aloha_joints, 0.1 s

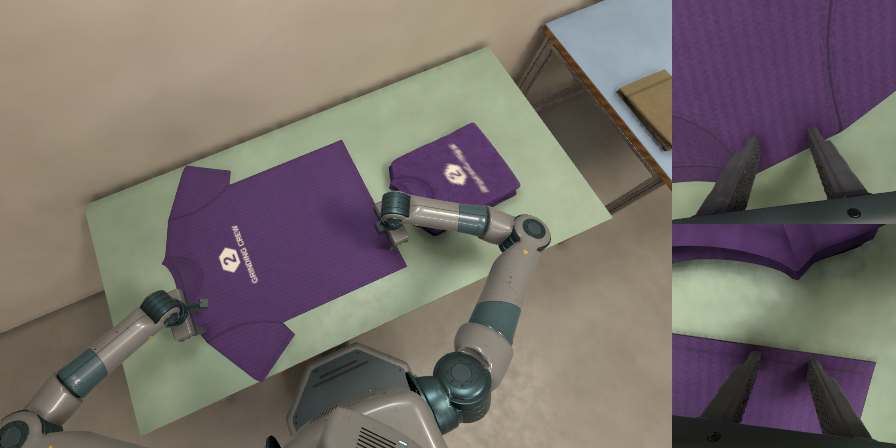R joints 59 57 -63 121 -104 98 -31, 501 -310 15, 0 0 -100, -100 -1 0, 56. L joints 97 58 -113 122 -96 74 -26, 495 316 14, 0 0 -100, -100 -1 0, 56. Torso joints 638. Base. Camera 199 -48 1234, 32 -10 -94, -40 -92 -3
[1.696, 1.020, -1.969, 2.129, -1.677, 1.292, -0.451, 0.44, 1.034, 0.989, -1.104, 2.112, -1.817, 1.718, -0.542, 0.44, 0.638, 0.000, 0.000, 0.000]

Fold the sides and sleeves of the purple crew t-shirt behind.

[1.694, 1.019, -1.969, 2.128, -1.678, 1.291, -0.451, 0.36, 1.032, 0.989, -1.106, 2.112, -1.819, 1.717, -0.541, 0.36, 0.637, 0.000, 0.000, -0.001]
